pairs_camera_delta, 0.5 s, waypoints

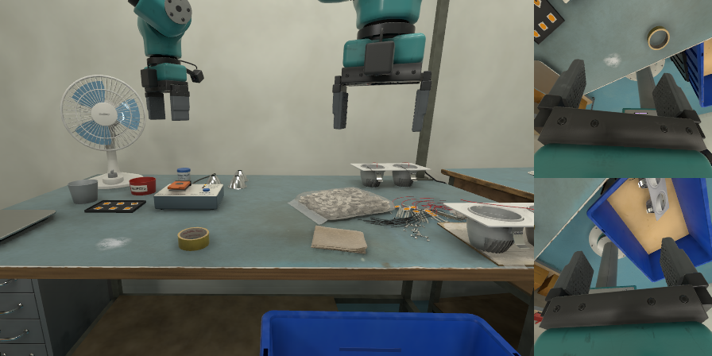R 154 -80 388, -1 97 23, 89 11 -45, 90. L -225 -144 629, -1 97 23, 75 16 -64, 90. Camera 277, 1 -97 -23

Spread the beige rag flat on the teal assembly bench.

R: position x=-7 y=+36 z=+42 rotation rx=-0.1 ry=-11.5 rz=-2.7 grip=-16 | L: position x=+54 y=+30 z=+12 rotation rx=-0.2 ry=+23.1 rz=+5.6 grip=-16
